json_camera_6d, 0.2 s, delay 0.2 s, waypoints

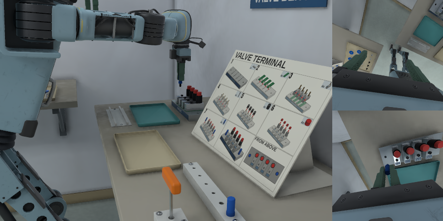R 60 -136 1389, 0 96 28, 25 27 -93, 14. L -312 -424 1430, 0 96 28, 44 25 -86, 110. Base. Camera 381, -1 -96 -28
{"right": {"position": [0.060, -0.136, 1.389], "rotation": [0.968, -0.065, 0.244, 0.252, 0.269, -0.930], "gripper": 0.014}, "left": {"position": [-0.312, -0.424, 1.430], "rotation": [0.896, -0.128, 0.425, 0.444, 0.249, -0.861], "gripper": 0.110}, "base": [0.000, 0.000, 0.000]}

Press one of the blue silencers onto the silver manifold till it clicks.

{"right": {"position": [0.065, -0.094, 1.409], "rotation": [0.966, -0.079, 0.246, 0.258, 0.272, -0.927], "gripper": 0.008}, "left": {"position": [-0.312, -0.424, 1.430], "rotation": [0.896, -0.129, 0.425, 0.444, 0.248, -0.861], "gripper": 0.110}, "base": [0.000, 0.000, 0.000]}
